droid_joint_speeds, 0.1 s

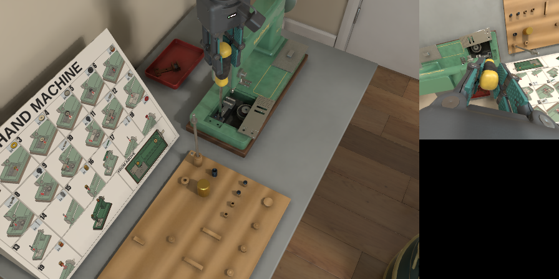R joints 115 15 67 68 119 85 -91, 890 11 237, 0 0 -100, 67 74 0, 28. Torso joints 529. Base. Camera 727 605 840, 17 -54 -82, -96 -29 -1

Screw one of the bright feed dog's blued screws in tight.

[0.01, 0.02, -0.02, 0.07, 0.00, -0.04, 0.16, 1.00, 0.000, 0.000, 0.000, 0.00]
